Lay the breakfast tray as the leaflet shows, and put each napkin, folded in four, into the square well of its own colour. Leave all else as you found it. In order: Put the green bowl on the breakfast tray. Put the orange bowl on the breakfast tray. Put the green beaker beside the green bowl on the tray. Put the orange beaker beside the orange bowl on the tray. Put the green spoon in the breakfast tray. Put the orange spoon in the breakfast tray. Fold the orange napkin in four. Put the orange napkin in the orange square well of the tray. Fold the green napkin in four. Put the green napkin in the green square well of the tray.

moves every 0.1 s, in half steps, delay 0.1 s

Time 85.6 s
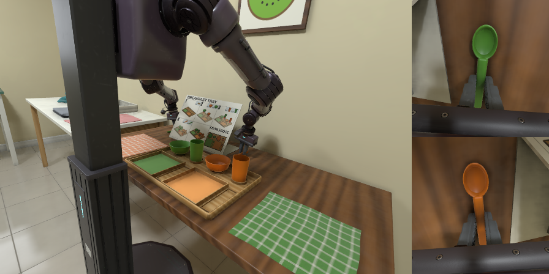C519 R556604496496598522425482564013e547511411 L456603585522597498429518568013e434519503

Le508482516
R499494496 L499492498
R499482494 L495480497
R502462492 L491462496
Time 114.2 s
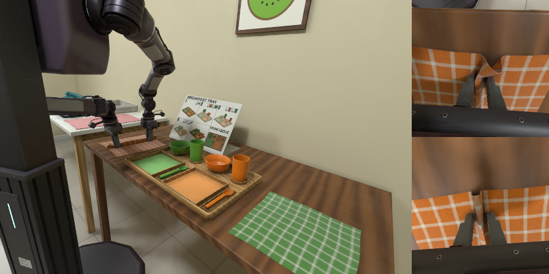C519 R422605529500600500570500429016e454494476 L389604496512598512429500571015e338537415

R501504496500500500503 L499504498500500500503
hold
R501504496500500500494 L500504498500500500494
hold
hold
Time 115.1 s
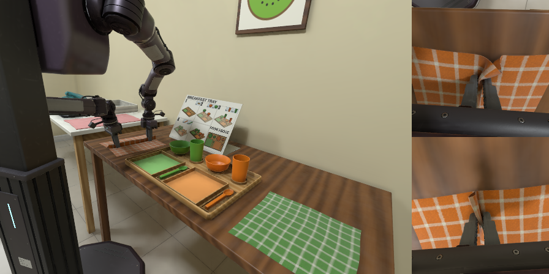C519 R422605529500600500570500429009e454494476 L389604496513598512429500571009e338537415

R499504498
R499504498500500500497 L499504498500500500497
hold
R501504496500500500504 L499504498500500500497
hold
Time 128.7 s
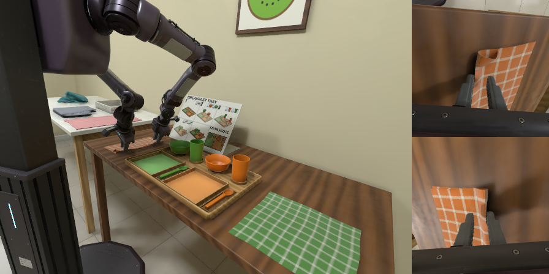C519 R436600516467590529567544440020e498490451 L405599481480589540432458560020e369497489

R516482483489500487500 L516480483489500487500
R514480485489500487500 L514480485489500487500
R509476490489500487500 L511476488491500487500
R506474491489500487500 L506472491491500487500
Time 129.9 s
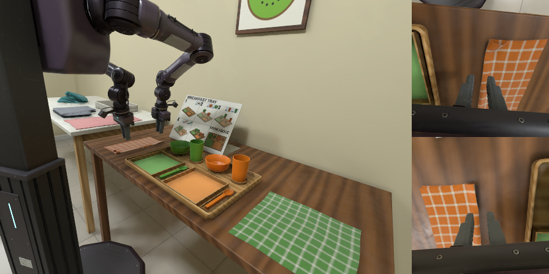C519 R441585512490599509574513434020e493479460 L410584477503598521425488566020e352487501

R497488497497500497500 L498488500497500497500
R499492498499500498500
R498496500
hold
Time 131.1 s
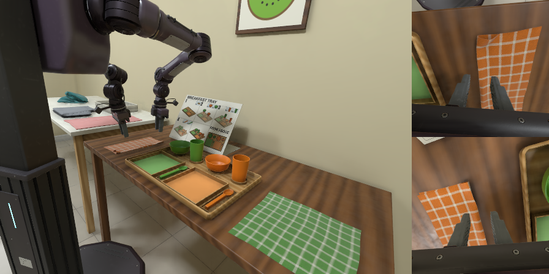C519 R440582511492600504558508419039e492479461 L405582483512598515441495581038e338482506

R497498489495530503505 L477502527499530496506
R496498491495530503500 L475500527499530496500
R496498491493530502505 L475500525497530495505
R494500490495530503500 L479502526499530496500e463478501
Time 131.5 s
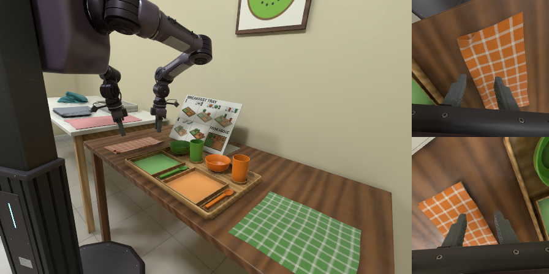C519 R440582509490600502541506409048e493481460 L401583489518598511458497591049e330479507

R490500489495530503504 L481504526499530496504e471478501
R491500487495530505500 L485506527499530498500
R488502489497530505504 L487506528499530498503
R486504488497528503500e499506498 L487506526499530498500
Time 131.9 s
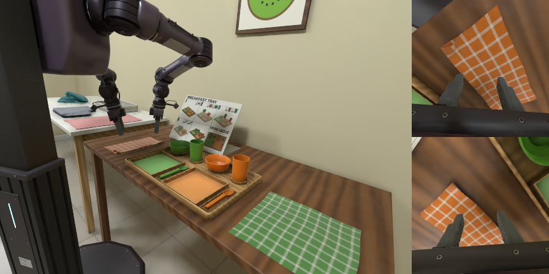C519 R438582507487599501515503401057e494484458 L397584496522597504483499599056e321474507

R484504490497528503500e499506498 L490506524499530498500
R482506489499530504500e499512496 L492506525500532498500
R482508489499530504503 L494506525500530498504e496500499
R480508491499530504500 L498504524500530498500e500504500
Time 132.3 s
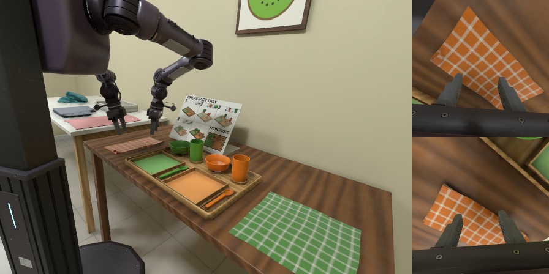C519 R434584505485599503492501400060e495486456 L396586502524597498507500600060e320472507

R476510490499530504500 L501506523500530500500e504510499
R473510491501530504500 L503508523500530500500e508514500
R471510491501530504500 L504510524500530500500e516510502
R472512489501530504500 L505512522500530500500e524506502
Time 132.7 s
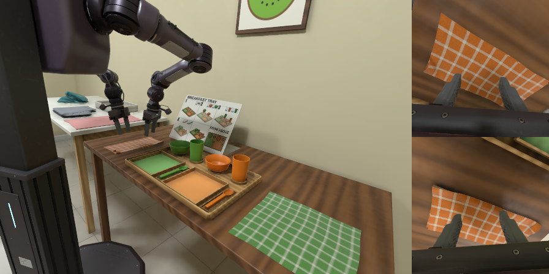C519 R428587503483598506469501405060e494490455 L396588507523597492530500595060e321474507

R469512490503530505500 L506508524500530500500e530498503
R470514488503530505500 L504510524500530500500
R470512488501530504500 L506508524500530500500
R473508491501526502500 L507506520500526498500
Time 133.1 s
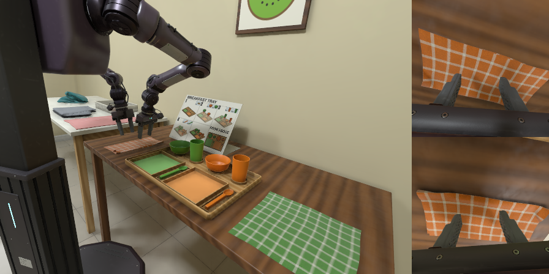C519 R423589502481598511450501413060e493494454 L398590512521597488549500587060e326474507

R478510490501522502500 L504508516500522500500
R482508491501516502500 L501506511502516500500
R489504493500510502500 L502502509502510500500
R495500497500506500500 L500500502500506500500
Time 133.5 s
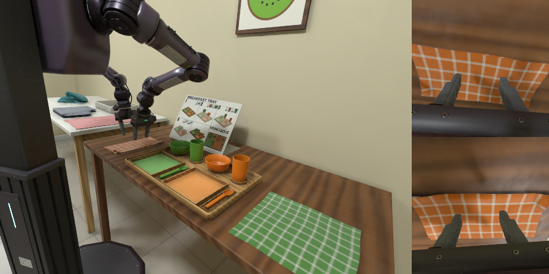C519 R418592500481597515437500422060e491498453 L399592516519597485563500578060e332474508

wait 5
R500500498
hold
hold
R500498498
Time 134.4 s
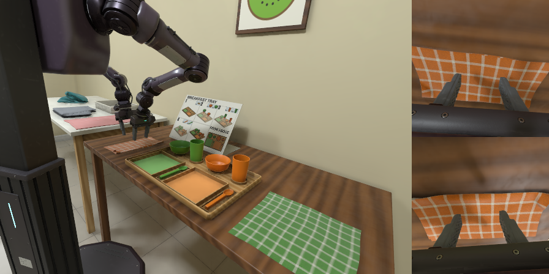C519 R418592500482597515436500423060e491498453 L399592516519597484563500577060e332474508

hold
R499500498
R498504500 L500504498
R496508499 L500510498
R496514499 L500514498
R498520501 L502518499
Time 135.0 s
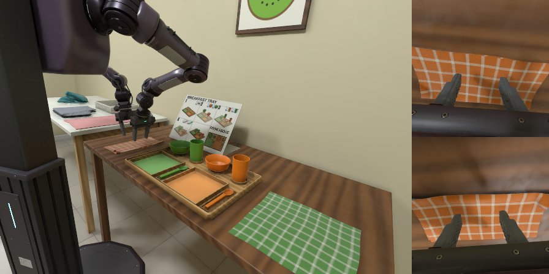C519 R418593500482597515436500423060e491499453 L399593516519597484563500577060e333476507

R496526501 L503522497
R496530501 L503526497
R495528503501500502500 L502528499e508534492
R495526503 L503528497e504540491
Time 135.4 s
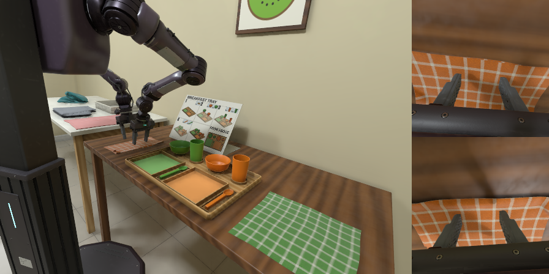C519 R417599501482597515437500423060e489501453 L400598516519597484563500577060e335479507

R496520501 L499520498e506528493
R496512499 L501512496
R498508500 L500506498
R500506498 L499504498
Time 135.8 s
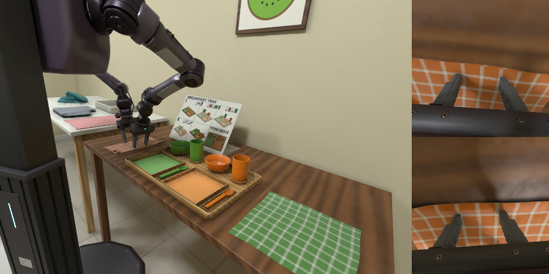C519 R417604502481597515437500423060e487503453 L401603516519597484563500577060e336485505

L498502500
R500502498 L499502498
hold
hold
R500504498 L499502498
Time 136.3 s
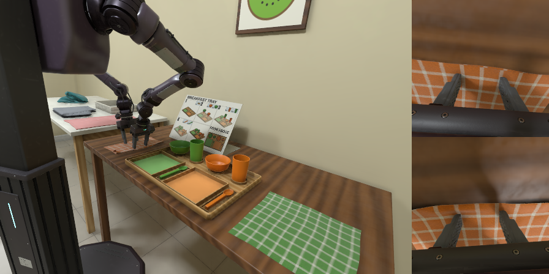C519 R417604502481597516437500423059e487503453 L400604516519597484563500577060e336485505

R500504498500500500490 L499504498500500500490
R500504498498500500490 L499504498500500500490
R500504498498500500490 L499504498500500500490
hold
hold
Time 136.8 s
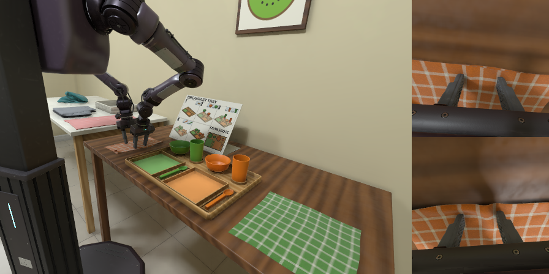C519 R417604502481597515437500423050e487503454 L401604516519597484563500577050e336485505

R499504498500500500503
R499504498500500500494 L499504498500500500493
R499504496500500500490
R499504496500500500490
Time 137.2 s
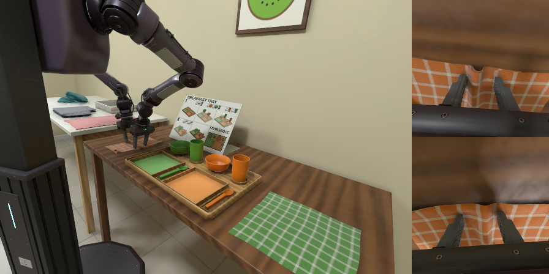C519 R417604502481597516437500423051e487503453 L401604516519597484563500577044e336485505

hold
R500504498498500500503
hold
L497504497500500500505
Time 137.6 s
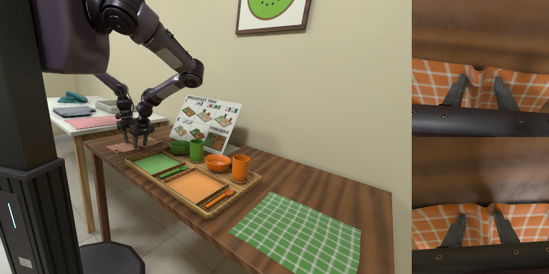C519 R417604502481597515437500423046e487503454 L400604516519597484563500577044e336485505

R500504498500500500490 L499504498500500500493
R500504498500500500490 L499504498
R500504498500500500490
L499504498500500500490
R500504498500500500503
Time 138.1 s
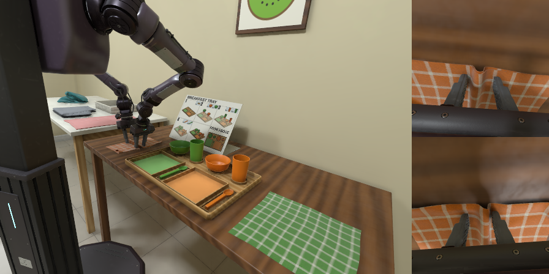C519 R417604502481597515437500423036e487503454 L401604516519597484563500577036e336485505

L497504497500500500503
hold
hold
R501504496500502500490 L499504498500500500492
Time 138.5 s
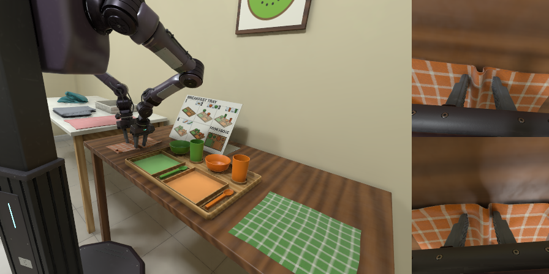C519 R417604502481597516437500422039e487503453 L401604516519597484563500577038e336485505

R501504496500502500490 L499504498500500500490
R500504498498500500490 L497504497500498502490
L497504497500498502490
L499504498500500500503
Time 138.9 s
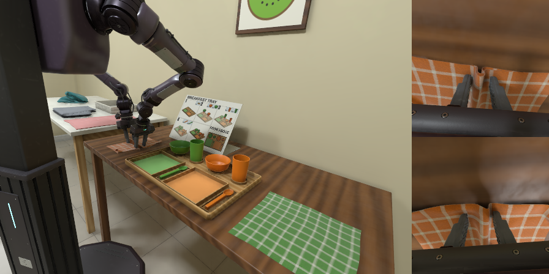C519 R417604502481597515436500423029e487503454 L401604516519597485563500578029e336485505

R499504496500500500503
hold
hold
hold
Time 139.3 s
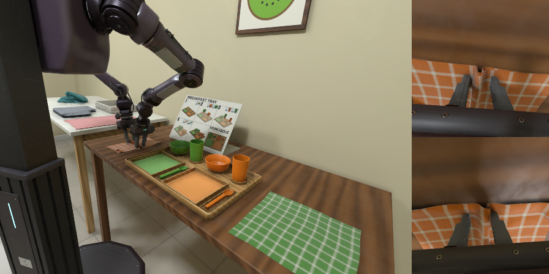C519 R417604502481597516437500423032e487503453 L401604516519597485563500578031e336485505

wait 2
R500504498500500500490 L499504498500500500490
R500504498500500500490 L499504498500500500490
R501504496498500500490 L499504498500500500490
hold
R499504498500500500500 L499504498500500500503
R499504498500500500503
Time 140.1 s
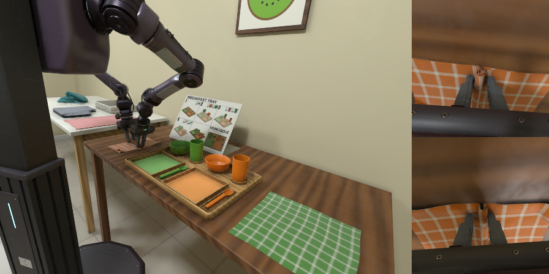C519 R417604502481597515437500423022e487503453 L401604516519597485563500578022e336485505

R499504498500500500494 L497504497500500500494
L497504497500500500490
R499504496500500500490 L499504498500500500490
R499504496500500500490 L499504498500500500490
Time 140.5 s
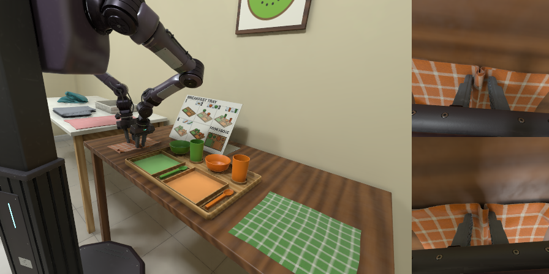C519 R417604502481597516437500423015e487503453 L401604516519597485563500578014e336485505

R500504498 L497504497500500500504
R500504498498500500503
R500504498498500500495 L498504500500500502496
hold
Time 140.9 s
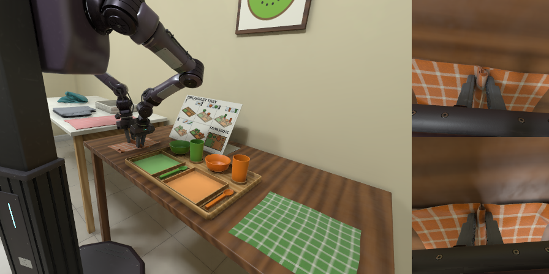C519 R417604502481597515437500423018e487503454 L401604516519597485563500578018e336485505

L499504498500500500500
hold
hold
hold
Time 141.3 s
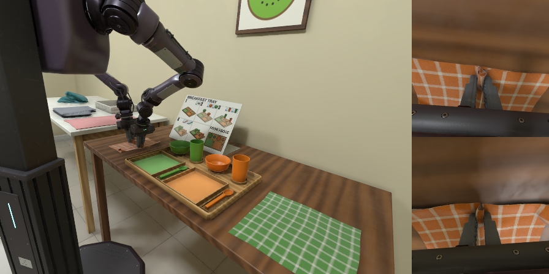C519 R417604502481597515437500423010e487503454 L401604516519597485563500578010e336485505

R499504496500500500495 L497504497500500500495
R499504496500500500495
R500504498500500500504 L498504500500500500503
hold
R500504498500502500495 L498504500500500500495
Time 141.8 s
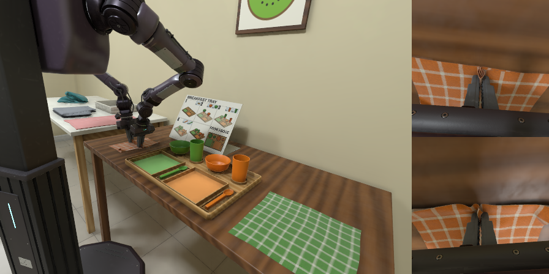C519 R417604502481597515437500422004e487503453 L401604516519597484563500578003e336485505

hold
hold
hold
hold
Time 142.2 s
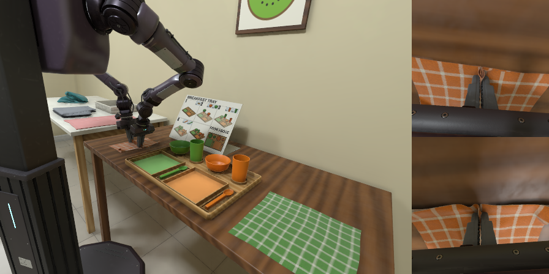C519 R417604502481597515436500423003e487503453 L401604516519597484563500578003e336485505

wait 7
R500498498 L498496500
R501490496 L498488500
R502480499e504486507 L498478500
R503470497 L498470500
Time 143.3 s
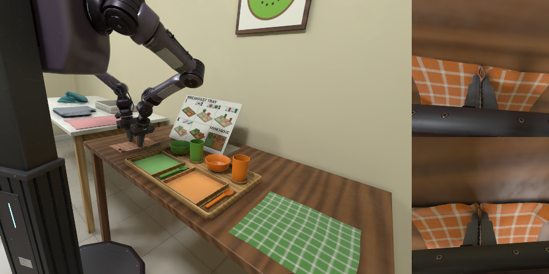C519 R417602502481597515436500423003e488502454 L401602516519597484563500578003e334484506

R501462496 L498464500
R499460498 L496460499
R500458500 L496458499
R500458500 L499456498
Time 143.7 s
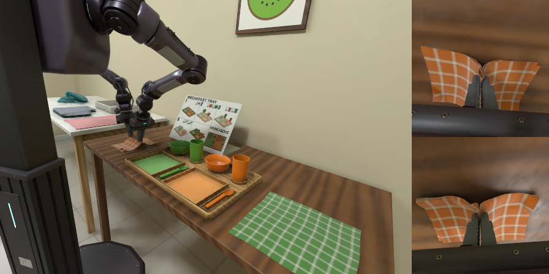C519 R417595502481597516436500423003e489500454 L401594516519597485563500578003e332480506

R499458498 L499456498
R499456498 L499456498
R501456496 L499456498
R499456496 L495456497e495470505
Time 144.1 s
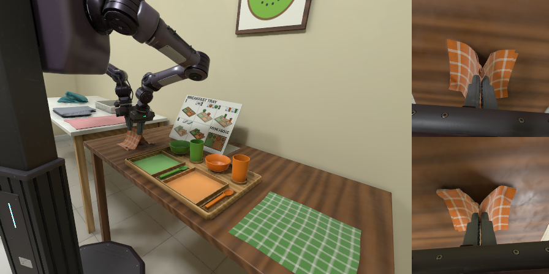C519 R417585502481597516436500423003e492496454 L401585516519597485563500578003e329474507

R497456495e503480511 L497456497
R497458495 L497458497
R497458495 L495458497
R496458493 L493458494
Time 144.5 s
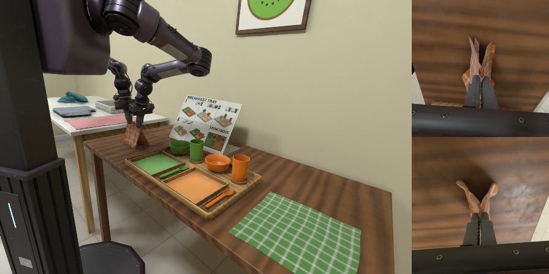C519 R417576501481597516436500423003e493492455 L400575515519597484563500578003e326468508

R496456491 L493456494
R496458491 L494458492
R498464493 L494464492
R498470493 L495470497
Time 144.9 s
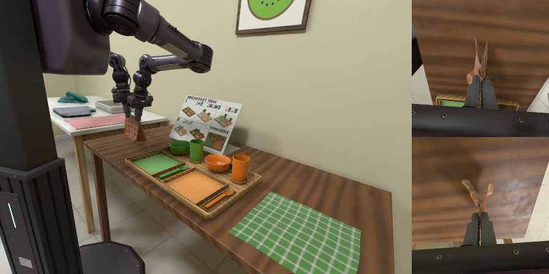C519 R416566500481597516436500423003e494488456 L399565514519597484563500578003e322462508

R497476495 L494476499
R497484495 L494484499
R499492496 L496492499
hold
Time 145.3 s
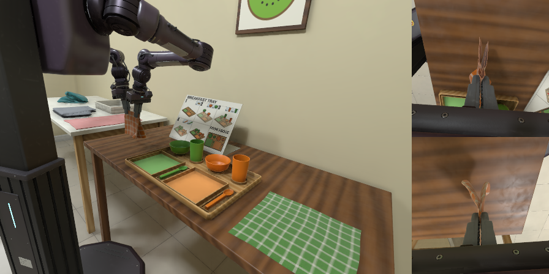C519 R415562500481597516436500423003e494487457 L399562513519597484563500578003e320460507

hold
hold
hold
hold
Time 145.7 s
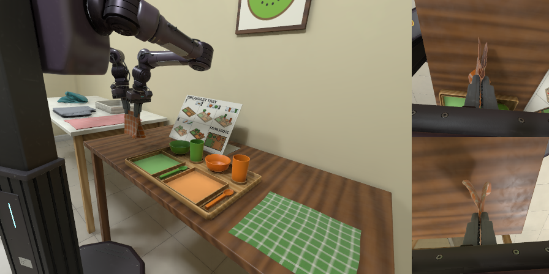C519 R415562500481597516436500423003e494487457 L399562513519597484563500578003e320460507

hold
hold
hold
hold
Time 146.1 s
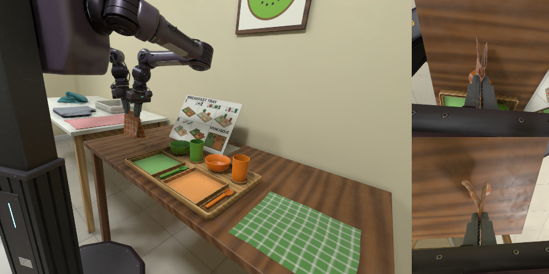C519 R415562500481597516436500423003e494487457 L399562513519597484563500578003e320460507

hold
hold
hold
hold
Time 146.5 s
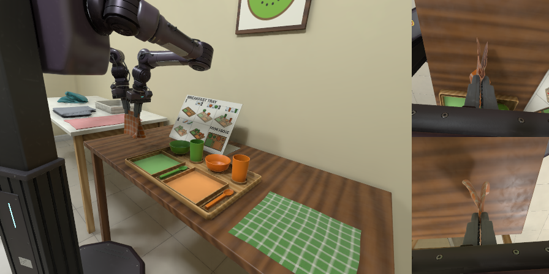C519 R415562500481597516436500423003e494487457 L399562513519597484563500578003e320460507

hold
B497496498
B491489493
L499498496 B485481488
B479473484
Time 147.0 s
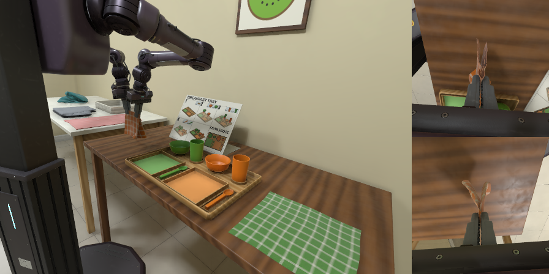C519 R418562497481597515435500424003e499487450 L402562511520597483564500577003e326460504

B473466480
B468461476
B465457473
B462453472
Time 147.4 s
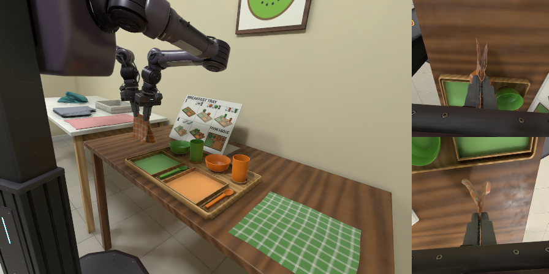C519 R437562478482597517430500428003e515487425 L422562492518597483569500572003e346460491

B460450470
B458449468
B458449468
B459449469
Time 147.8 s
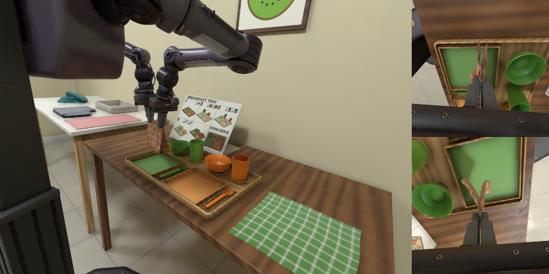C519 R458562453484597518425500434003e529487398 L444562469517597481575500566003e366460476

B460451470
B462454472
B466459474
B471464477
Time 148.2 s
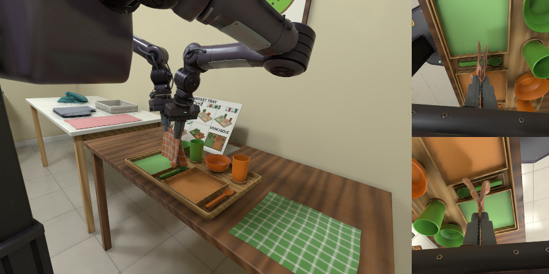C519 R482562420485597520418500442003e548487354 L470561437514597480581500558003e394460450

B476470481
B481476486
B487483490
B494491495
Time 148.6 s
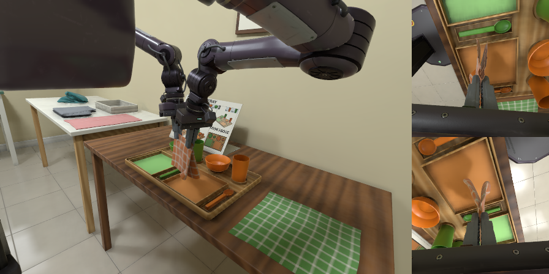C519 R493562402486597521415500447003e554487336 L481561420513597479584500554003e405460438

hold
hold
hold
hold
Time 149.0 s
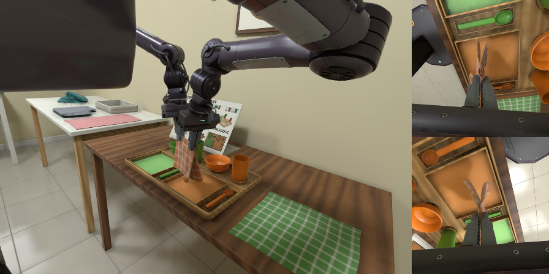C519 R493562401487597521415500447003e555487335 L482562419513597479584500554003e406460438

hold
hold
hold
hold
